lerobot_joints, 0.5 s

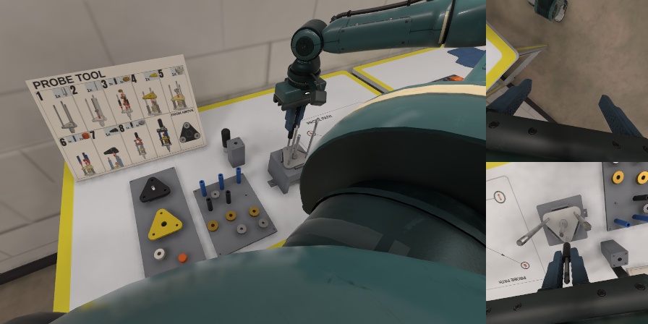R joints 20 104 -35 113 97 -72 34, 326 -478 987, 0 0 -100, 34 94 0, 13. L joints 87 96 -94 136 -94 85 -123, 278 361 982, 0 -1 -100, -29 96 -1, 110. Torso joints 443. Base. Head -45 49. Camera 85 -55 1369, 47 -47 -75, -70 -71 0
{"right_j1.pos": 20.1, "right_j2.pos": 104.1, "right_j3.pos": -34.7, "right_j4.pos": 112.5, "right_j5.pos": 97.3, "right_j6.pos": -72.1, "right_j7.pos": 34.5, "right_grip.pos": 12, "left_j1.pos": 87.3, "left_j2.pos": 96.1, "left_j3.pos": -94.0, "left_j4.pos": 136.1, "left_j5.pos": -94.4, "left_j6.pos": 84.9, "left_j7.pos": -122.9, "left_grip.pos": 100, "t1.pos": 443.3, "forward.pos": 0.0, "left.pos": 0.0, "turn_left.pos": 0.0, "pan.pos": -44.7, "tilt.pos": 48.6}

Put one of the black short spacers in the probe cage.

{"right_j1.pos": 19.3, "right_j2.pos": 103.0, "right_j3.pos": -35.7, "right_j4.pos": 112.3, "right_j5.pos": 95.8, "right_j6.pos": -70.7, "right_j7.pos": 34.9, "right_grip.pos": 0, "left_j1.pos": 87.3, "left_j2.pos": 96.1, "left_j3.pos": -94.0, "left_j4.pos": 136.1, "left_j5.pos": -94.4, "left_j6.pos": 84.9, "left_j7.pos": -122.9, "left_grip.pos": 100, "t1.pos": 443.3, "forward.pos": 0.0, "left.pos": 0.0, "turn_left.pos": 0.0, "pan.pos": -44.7, "tilt.pos": 48.6}
